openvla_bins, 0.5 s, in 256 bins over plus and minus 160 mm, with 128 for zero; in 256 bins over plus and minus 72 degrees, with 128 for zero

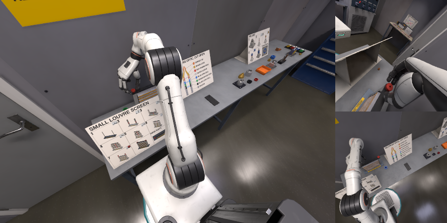R -229 -148 804, 0 62 79, -75 52 -41, 33, tips 21 39 176, 33 93 178, 9 94 178, -14 57 94, -30 56 85. Base. Head -34 52. Camera 778, 0 -62 -79

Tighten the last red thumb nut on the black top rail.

128 128 128 128 128 128 34 128 134 128 128 122 128 128 126 127 128 128 128 128 128 128 128 128 128 128 128
